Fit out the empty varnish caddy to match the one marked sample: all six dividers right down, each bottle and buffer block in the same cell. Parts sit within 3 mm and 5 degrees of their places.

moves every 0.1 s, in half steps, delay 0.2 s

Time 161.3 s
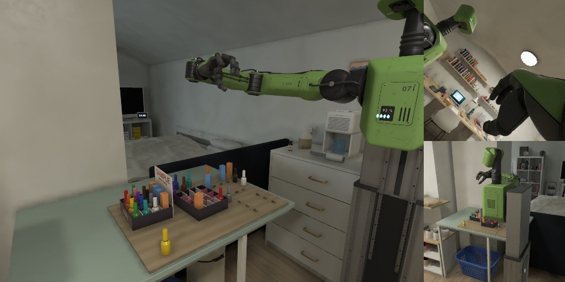C513 R509498432525560424541422452042t514519625i524575625m506575625r490540566e548494508

R450588520515526487500
R456590524517524489500
R459590531519524492500
R465590535519524492500
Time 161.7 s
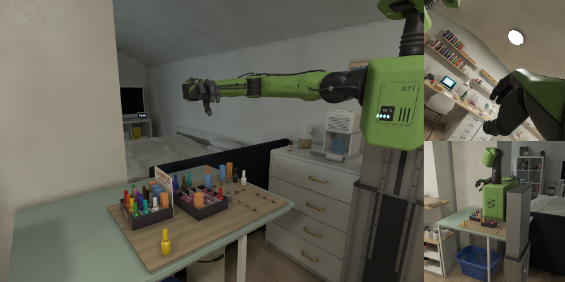C513 R497520438517567428520426436042t514519625i524575625m506575625r490540566e548497507

R470590540519522492500
R476590544521522492500
R480586548523520494500
R483584553523518494500
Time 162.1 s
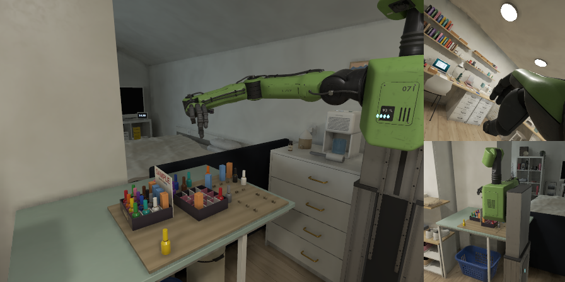C513 R491541447511576436503435424042t514519625i524575625m506575625r490540566e548499507

R489580557523518494500
R493578560523518494500
R496576564524516496500
R500576568526514496500
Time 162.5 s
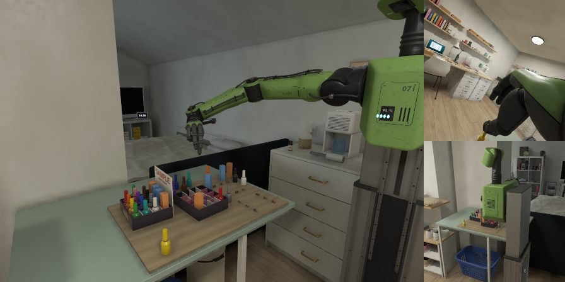C513 R488557459507584446491447416042t514519625i524575625m506575625r490540566e548501508

R504572573526514496500
R507568575526514496500
R513564577526512496500
R515560580527510494500
